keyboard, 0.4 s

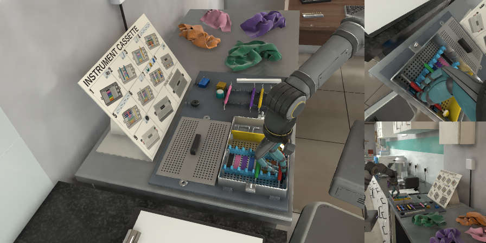R 183 609 464, 51 84 -19, -77 54 34, 5, tips 12 29 104, 18 46 105, 3 48 105. Base. Camera 642, -7 67 74, 99 11 0

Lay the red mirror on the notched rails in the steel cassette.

> d1 f3 x5 index 0 1 1
